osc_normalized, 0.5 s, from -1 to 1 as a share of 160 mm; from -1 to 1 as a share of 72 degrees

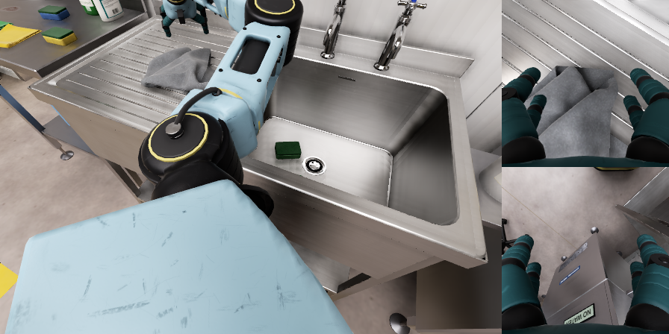R 418 -242 1033, 0 0 -100, 0 100 0, 112, tips 19 -66 131, 19 66 131, -19 66 131, -19 -66 131. L 151 856 1005, 11 62 -78, 98 -18 0, 100, tips 19 58 131, 19 -58 131, -19 -58 131, -19 57 131. Camera 78 71 1300, 20 56 -80, 94 -34 0

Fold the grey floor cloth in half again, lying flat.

[0.000, 0.000, 0.000, 0.000, 0.000, 0.000, -1.00, 0.000, 0.000, 0.000, 0.000, 0.000, 0.000, 0.000, 0.000, 0.000, 0.000, 0.000, 0.000, 0.050, 0.001, -0.028, 0.000, 0.000, 0.000, -0.78, 0.000, 0.000, 0.000, 0.000, 0.000, 0.000, 0.000, 0.000, 0.000, 0.000, 0.000, 0.000]
